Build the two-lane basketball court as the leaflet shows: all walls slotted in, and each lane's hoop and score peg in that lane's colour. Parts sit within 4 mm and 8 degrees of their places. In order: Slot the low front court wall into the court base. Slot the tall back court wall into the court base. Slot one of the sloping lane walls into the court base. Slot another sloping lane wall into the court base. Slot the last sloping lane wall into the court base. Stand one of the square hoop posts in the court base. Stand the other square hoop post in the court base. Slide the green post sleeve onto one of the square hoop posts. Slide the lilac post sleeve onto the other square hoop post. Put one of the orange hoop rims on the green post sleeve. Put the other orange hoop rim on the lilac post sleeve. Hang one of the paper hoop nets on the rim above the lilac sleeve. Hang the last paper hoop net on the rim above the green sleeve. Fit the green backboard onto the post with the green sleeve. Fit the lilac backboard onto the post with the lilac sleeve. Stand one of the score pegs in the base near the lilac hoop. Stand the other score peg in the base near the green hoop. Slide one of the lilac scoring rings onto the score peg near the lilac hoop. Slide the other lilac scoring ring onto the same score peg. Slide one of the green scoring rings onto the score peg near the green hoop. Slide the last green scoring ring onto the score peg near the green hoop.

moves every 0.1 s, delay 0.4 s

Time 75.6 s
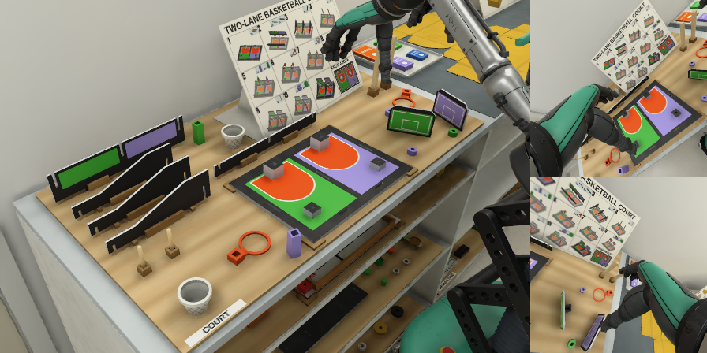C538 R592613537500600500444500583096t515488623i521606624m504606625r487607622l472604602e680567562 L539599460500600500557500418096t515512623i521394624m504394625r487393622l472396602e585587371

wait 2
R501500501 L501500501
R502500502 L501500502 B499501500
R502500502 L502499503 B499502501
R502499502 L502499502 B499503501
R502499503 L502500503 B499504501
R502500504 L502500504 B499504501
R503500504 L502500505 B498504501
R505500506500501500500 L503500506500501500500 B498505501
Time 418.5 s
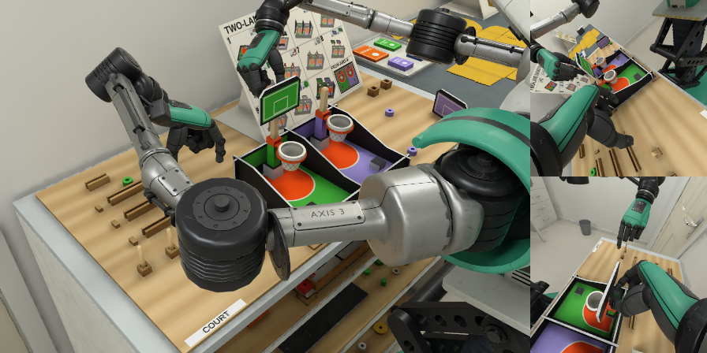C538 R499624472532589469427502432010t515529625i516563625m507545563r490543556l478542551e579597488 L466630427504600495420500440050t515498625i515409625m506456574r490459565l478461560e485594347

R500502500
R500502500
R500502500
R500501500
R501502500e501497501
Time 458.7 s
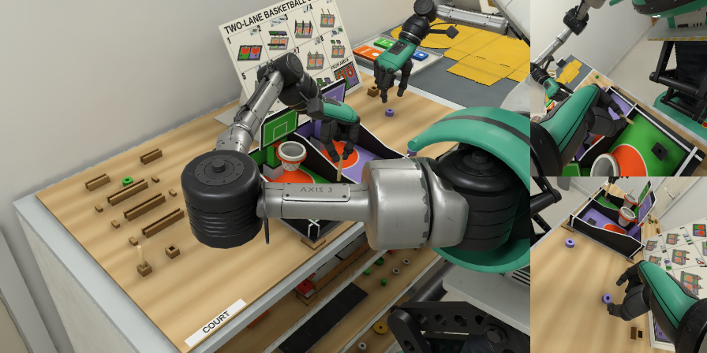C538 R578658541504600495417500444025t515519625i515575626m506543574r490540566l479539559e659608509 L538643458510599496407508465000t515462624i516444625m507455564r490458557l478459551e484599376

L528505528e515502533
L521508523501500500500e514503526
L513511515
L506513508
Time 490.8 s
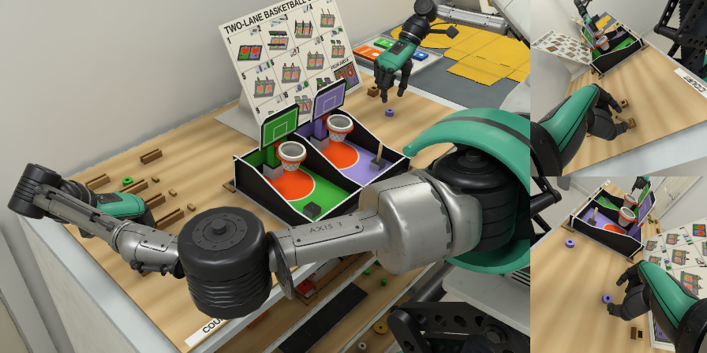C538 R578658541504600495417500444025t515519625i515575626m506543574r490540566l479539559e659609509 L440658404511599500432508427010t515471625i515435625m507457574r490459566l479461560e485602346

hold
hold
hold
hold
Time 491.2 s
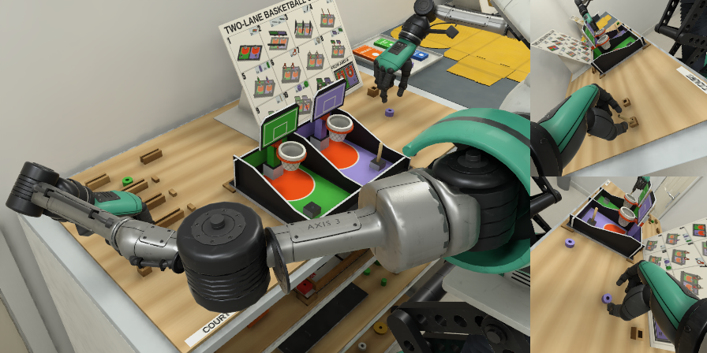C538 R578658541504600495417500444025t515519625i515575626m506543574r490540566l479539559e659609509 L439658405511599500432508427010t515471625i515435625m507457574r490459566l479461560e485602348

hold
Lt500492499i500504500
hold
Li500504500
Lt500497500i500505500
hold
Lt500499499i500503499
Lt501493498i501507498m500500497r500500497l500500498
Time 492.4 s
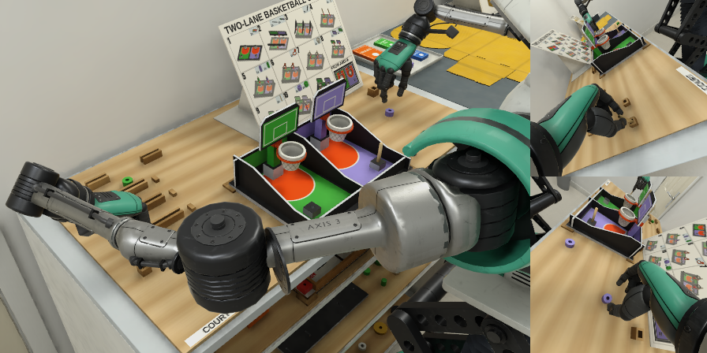C538 R578658541504600495417500444025t515519625i515575626m506543574r490540566l479539559e659609509 L439658405511599500432508427000t515463624i516443625m507457574r490459565l479461559e485602348

Lm500500497r500500497l500499498
hold
Lm500500497r500499498l500499498
hold
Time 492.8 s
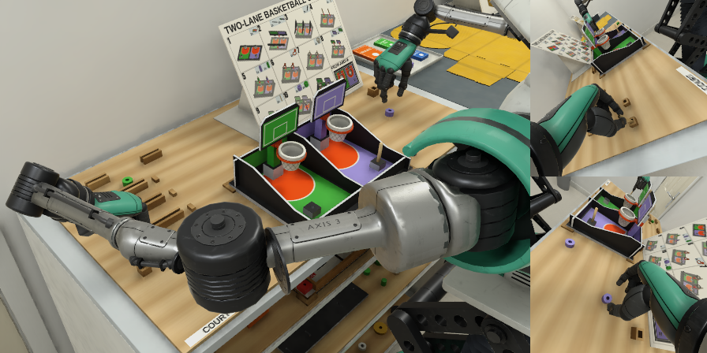C538 R578658541504600495417500444025t515519625i515575626m506543574r490540566l479539559e659609509 L439658405511599500432508427000t515462624i516443625m507456570r490460561l479461555e485602348

hold
Lm500499498r499499498l500499499
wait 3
L500499500
L500498500
L500497500
L500496500e500495500
L500496500
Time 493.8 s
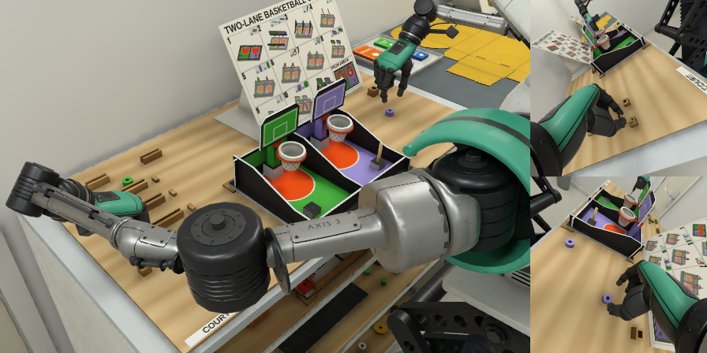C538 R578658541504600495417500444025t515519625i515575626m506543574r490540566l479539559e659609509 L439658405511599500432508427000t515462624i516443625m507455565r490458557l478459552e485602348

L500496500
L500498500
L500498500
hold
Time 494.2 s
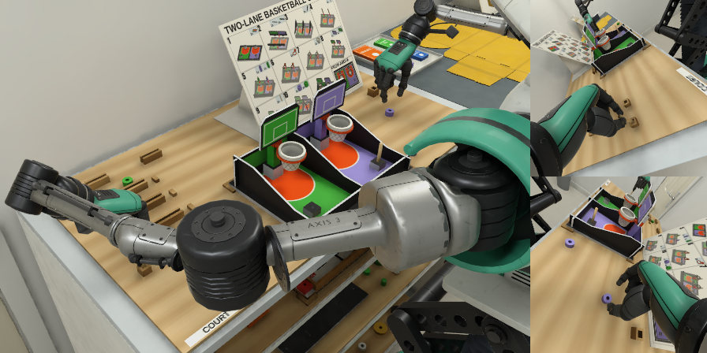C538 R578658541504600495417500444025t515519625i515575626m506543574r490540566l479539559e659609509 L439656405511599500432508427000t515462624i516443625m507455565r490458557l478459552e485601348

hold
hold
hold
hold
hold
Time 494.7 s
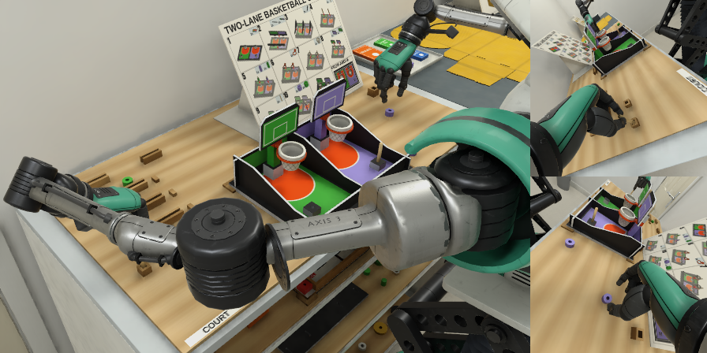C538 R578658541504600495417500444025t515519625i515575626m506543574r490540566l479539559e659609509 L439656405511599500432508427000t515462624i516443625m507455565r490458557l478459552e485601348

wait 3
L500497500
L500495500
L500492500
L501490500
L503488501500501501500
L507487502501502501500
L517488504502504502500
L525489505503506503500
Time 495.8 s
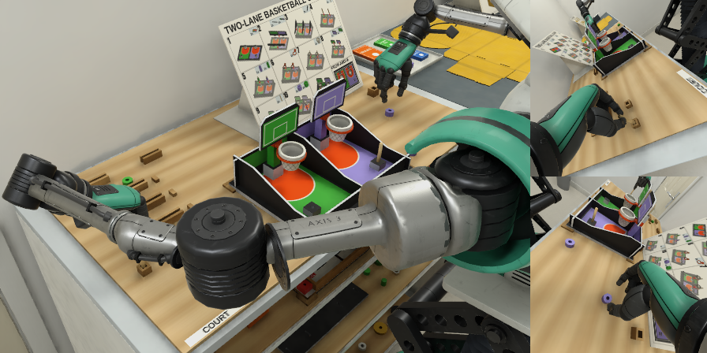C538 R578658541504600495417500444025t515519625i515575626m506543574r490540566l479539559e659609509 L439653405511599500432508427000t515462624i516443625m507455565r490458557l478459552e485600347

L530489506504508503500
L532490507504508503500
L536492509503508502500
L539494511502509501500
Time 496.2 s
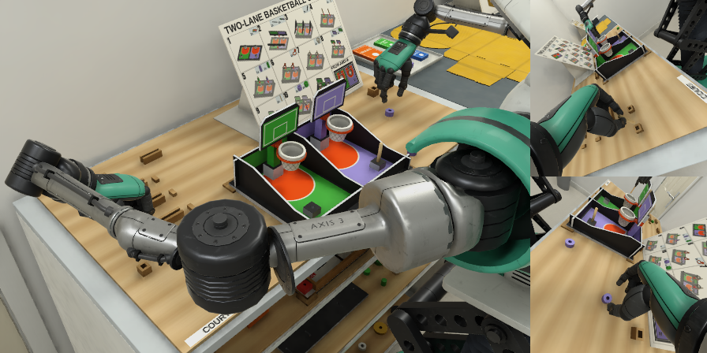C538 R578659541504600495417500444025t515519625i515575626m506543574r490540566l479539559e659609509 L446648407508600502428507431000t515462624i516443625m507455565r490458557l478459552e487598341

L542496513501509501500
L544498514501509500500
L544499514501509499500
L544498515500510499500e499497502
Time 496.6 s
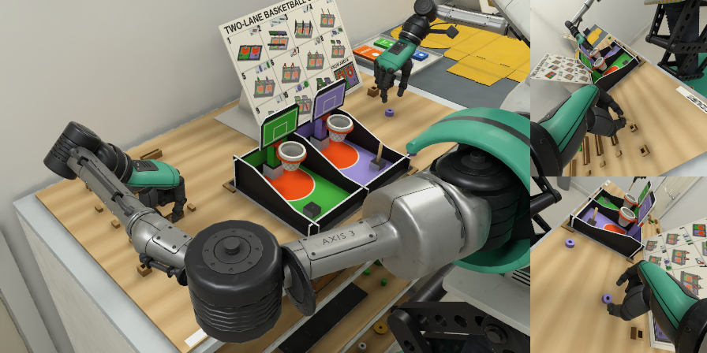C538 R578658541504600495417500444025t515519625i515575626m506543574r490540566l479539559e659609509 L461644411504600505419506441000t515462624i516443625m507455565r490458557l478459552e489598333

L544498516500510499500
L544497516500509499500
L543498516500508499500
L541498517500508500500
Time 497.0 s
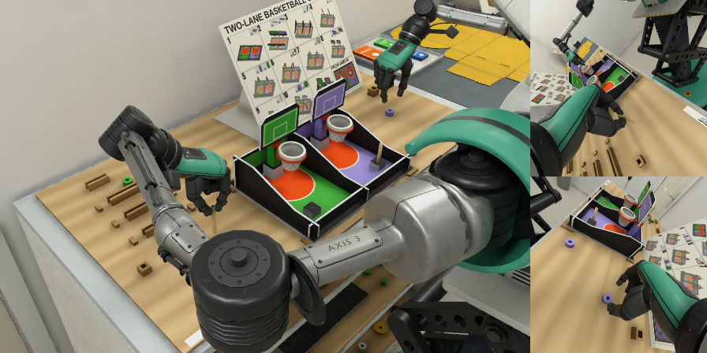C538 R578658541504600495417500444025t515519625i515575626m506543574r490540566l479539559e659609509 L480644417504600505412506453000t515462624i516443625m507455565r490458557l478459552e490597332

L538500519500507500500
L535500522501506499500e493500520
L532501524501504499500e493499523
L529501524500503500500
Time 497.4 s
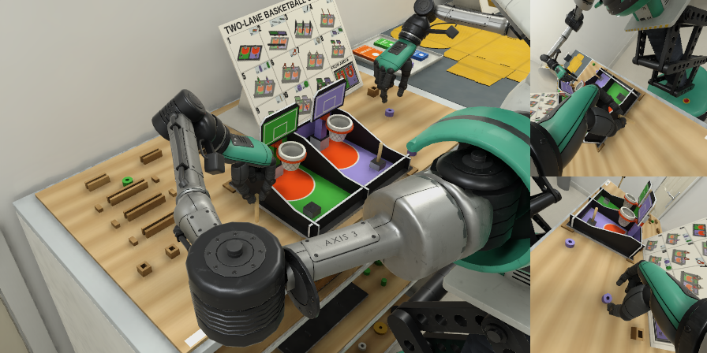C538 R578659541504600495417500444025t515519625i515575626m506543574r490540566l479539559e659609509 L498643424505600504407506465000t515462624i516443625m507455565r490458557l478459552e488597336

L525504523500503500500
L522506521
L514510514
L507512507
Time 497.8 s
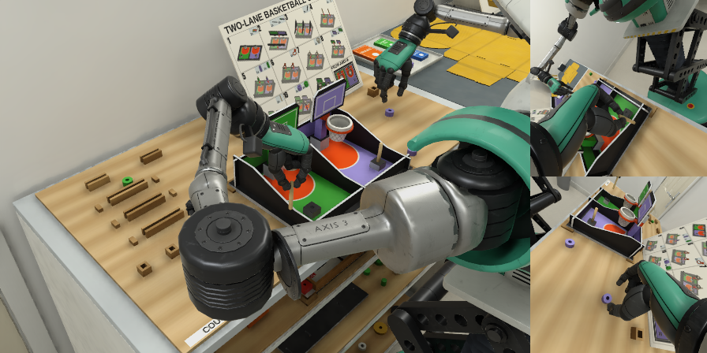C538 R578658541504600495417500444025t515519625i515575626m506543574r490540566l479539559e659608509 L512643434505600504404506471000t515462624i516443625m507455565r490458557l478459552e485598346

L503511503
L501507501
L500503500
hold
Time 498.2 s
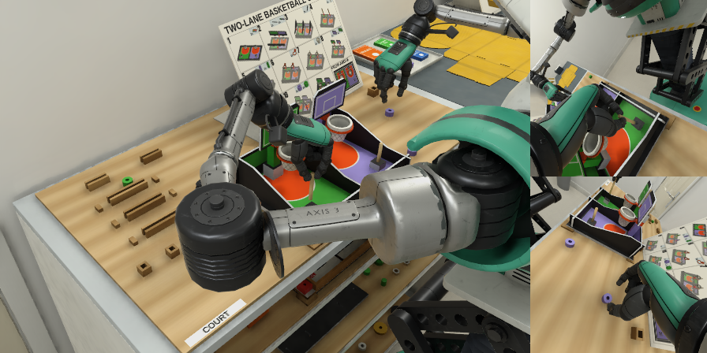C538 R578659541504600495417500444025t515519625i515575626m506543574r490540566l479539559e659608509 L518647440506600503404506473000t515462624i516443625m507455565r490458557l478459552e484600353

hold
hold
hold
hold
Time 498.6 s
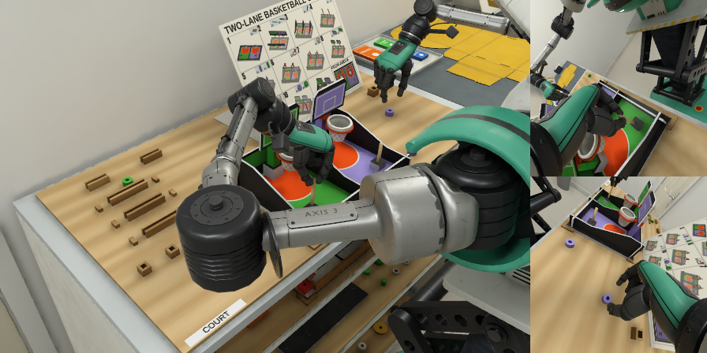C538 R578659541504600495417500444025t515519625i515575626m506543574r490540566l479539559e659608509 L519649441506600504404507473000t515462624i516443625m507455565r490458557l478459552e484601353

hold
L501502500
L501503500499501500500
L501504501
L500504501499500499500
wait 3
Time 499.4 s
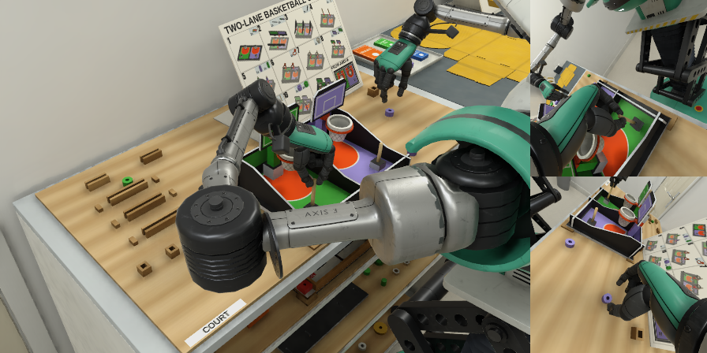C538 R578658541504600495417500444025t515519625i515575626m506543574r490540566l479539559e659608509 L519650441506600503404507474000t515462624i516443625m507455565r490458557l478459552e484601354

hold
hold
hold
hold
hold
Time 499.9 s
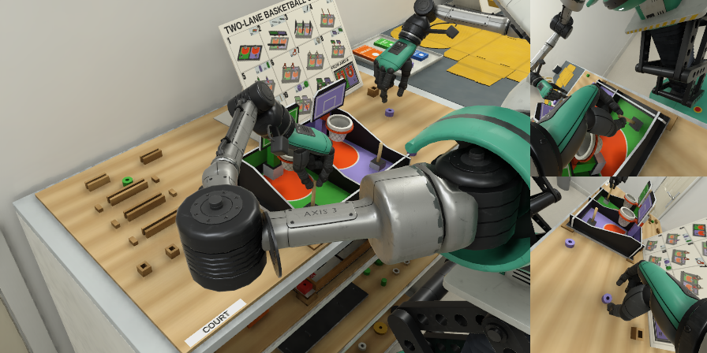C538 R578658541504600495417500444025t515519625i515575626m506543574r490540566l479539559e659608509 L519651441507600503404507473000t515462624i516443625m507455565r490458557l478459552e484602354

L499500500
hold
L500501500
L500502500
L500503499
L500503499
L500502500
L500501500
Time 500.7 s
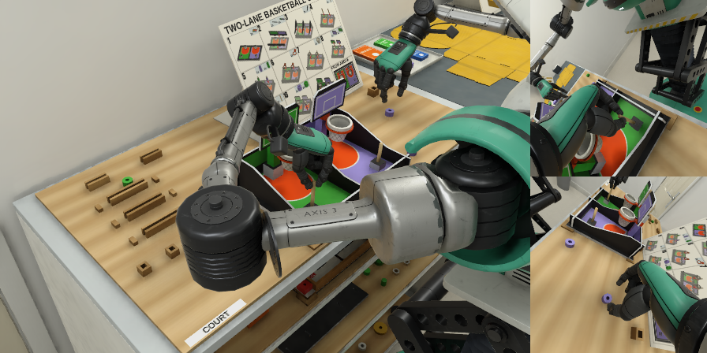C538 R578659541504600495417500444025t515519625i515575626m506543574r490540566l479539559e659608509 L519652441507600502404507473000t515462624i516443625m507455565r490458557l478459552e484602354

L500501500
hold
hold
hold
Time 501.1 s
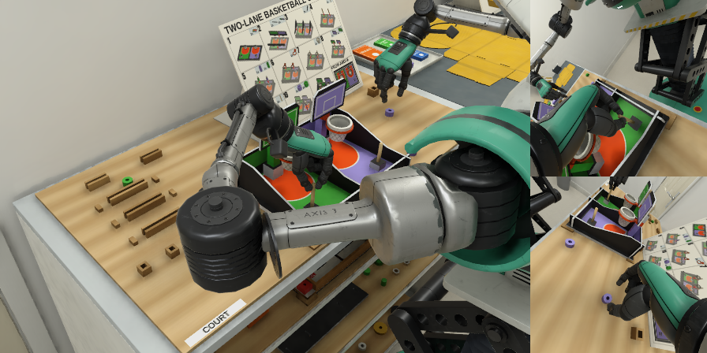C538 R578658541504600495417500444025t515519625i515575626m506543574r490540566l479539559e659608509 L519653441507600502404507473000t515462624i516443625m507455565r490458557l478459552e484602354

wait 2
L500501500
hold
L500502500
L500503500
L501503500
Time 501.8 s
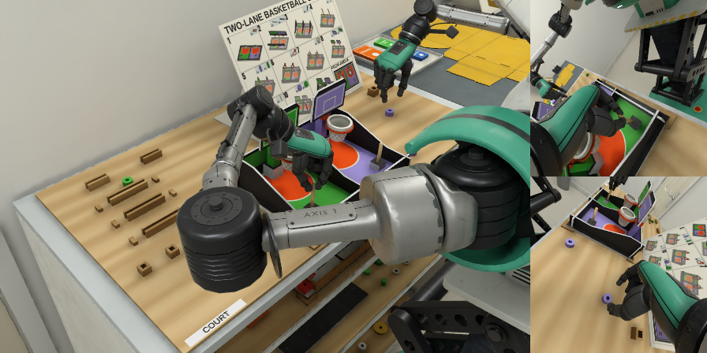C538 R578658541504600495417500444025t515519625i515575626m506543574r490540566l479539559e659608509 L519653441507600502404507473000t515462624i516443625m507455565r490458557l478459552e484602354

L501503499
L500503499
L500503500e499497501
L500502500
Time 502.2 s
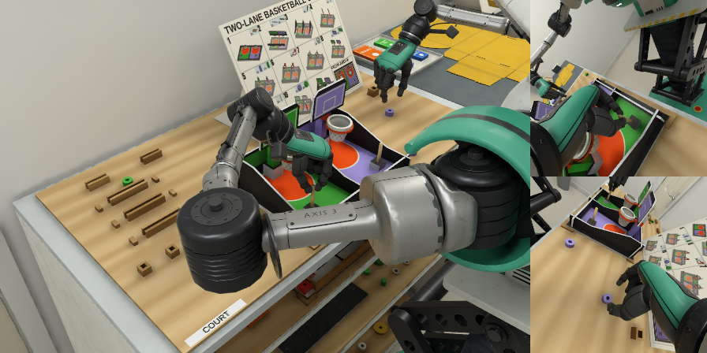C538 R578659541504600495417500444025t515519625i515575626m506543574r490540566l479539559e659608509 L519654441507600502404507473000t515462624i516443625m507455565r490458557l478459552e484603354

L500501500
L500501500
hold
hold
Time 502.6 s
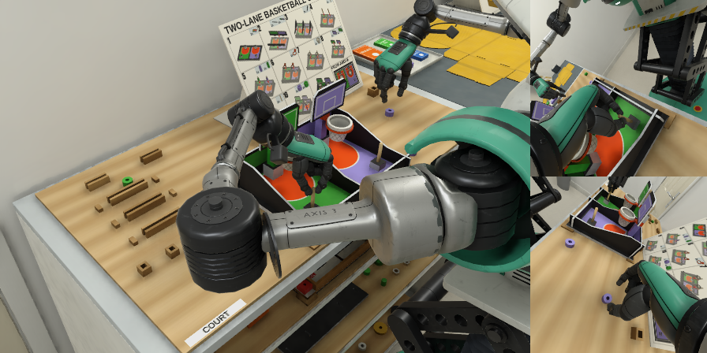C538 R578659541504600495417500444025t515519625i515575626m506543574r490540566l479539559e659609509 L519656441507600503404507473000t515462624i516443625m507455565r490458557l478459552e484602355

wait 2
Lt500497499i501503499
Lt500501500i500501500
Li500499500
Lt500502500i499498500
Lt500502500i499497500
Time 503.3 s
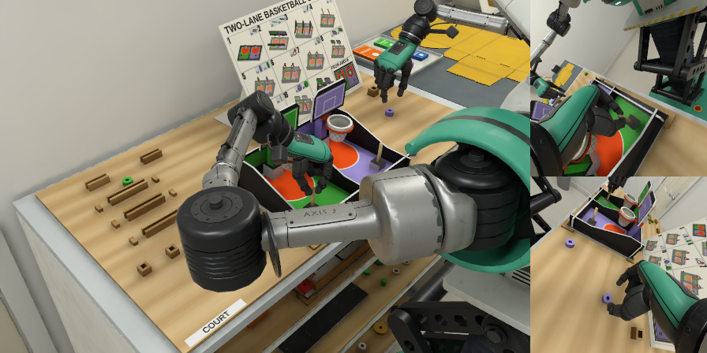C538 R578658541504600495417500444025t515519625i515575626m506543574r490540566l479539559e659609509 L519656441507600503404507473000t515462624i516443625m507455565r490458557l478459552e484602355

Lt500503500i499497500
Lt500508500i499492500m500500502r500501502l500501502
Lt500508500r500501504
Lm500502505l501502503
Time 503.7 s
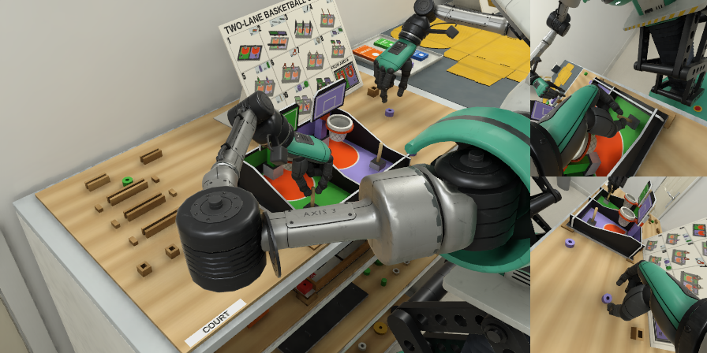C538 R578659541504600495417500444025t515519625i515575626m506543574r490540566l479539559e659609509 L519656441507600502404507473001t515464624i516441625m507455565r490458557l478459552e484602355

Lt500503500i500498500m499501504l501502503
Lr500500502l501501503
Lm500500502r500500502l500501502
Lm500500502r500500502l500500502
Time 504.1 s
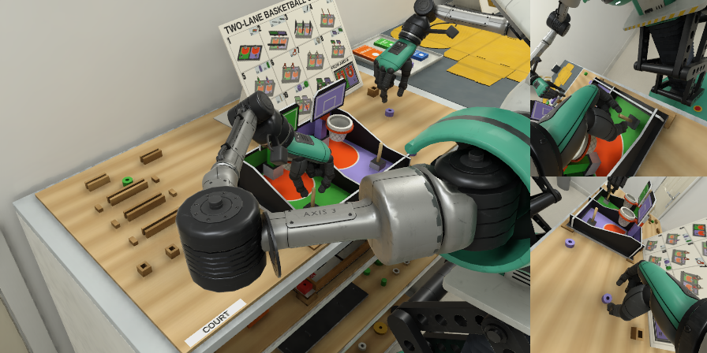C538 R578658541504600495417500444025t515519625i515575626m506543574r490540566l479539559e659609509 L519656441507600502404507473012t515472624i515433625m507456567r490459561l478460554e484602355

L500499499m500500502r500500502l500500502
Lm500500502r500500502
L500499500m500500502r500500502
Lm500500502
hold
Lm500499501
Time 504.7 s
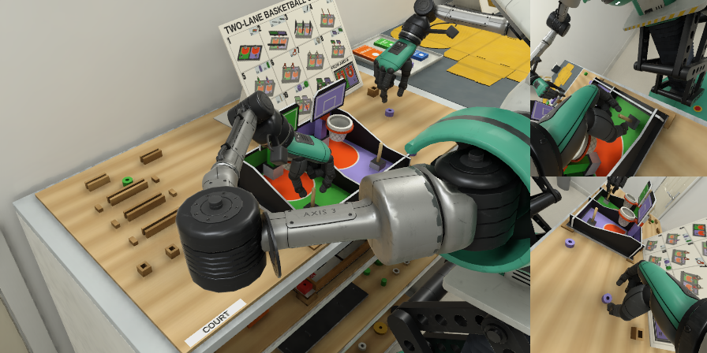C538 R578658541504600495417500444025t515519625i515575626m506543574r490540566l479539559e659609509 L519656441507600502404507473013t515473624i515432625m507457572r490459565l479461559e484602354

R500501500 L500497500
R500502500499499500500 L500494500
R500504500498497499500 L501489500
R499506500497496498500 L501485499
R499507501497496498500 L499482498499500500500
R500508501497496498500 L495482496499499500500
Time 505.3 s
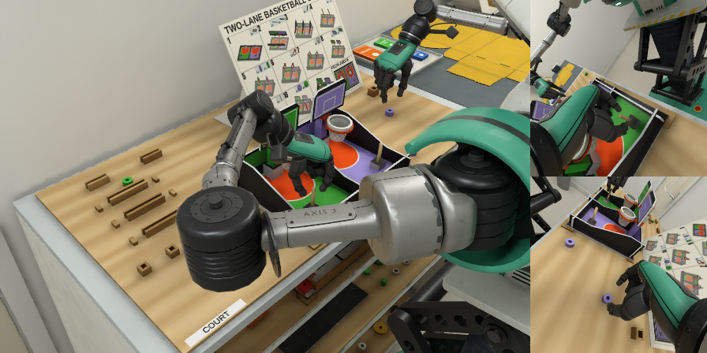C538 R578659541504600494418500443025t515519625i515575626m506543574r490540566l479539559e658609509 L519654441507600503404507473013t515473624i515432625m507456574r490459566l479461559e484602355

R500507500497495498500 L487484490498496500500
R500507500497495497500 L477488481497493500500
R499507500498496498500 L469491475496492501500
R499507500498497498500 L465494475496491501500
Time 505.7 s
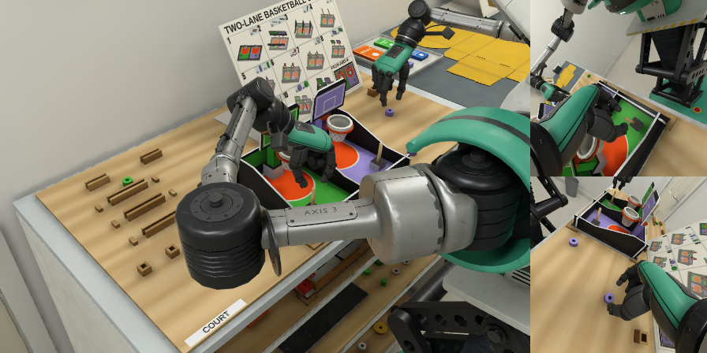C538 R578663541508599489422500438025t515519625i515575626m506543574r490540566l479539559e653611510 L517647440507600502404507472013t515473624i515432625m507456574r490459566l479461559e484600354

R500506501 L464495479496490500500
R500505501499499499500 L463496483496490500500e505494484
R501504500 L462498488496490500500
R501504500 L461499493497489500500
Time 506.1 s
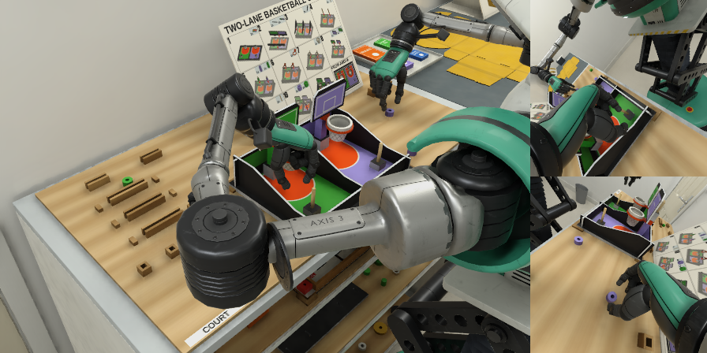C538 R578665541511598487425499434025t515519625i515575626m506543574r490540566l479539559e648612511 L506643431506600498408505461013t515473624i515432625m507456574r490459566l479461559e486598343

R500505500 L461501496497489500500
R499504500 L460501498497489500500
R500503500 L460502499497489500500
R500503500 L461502499497489500500
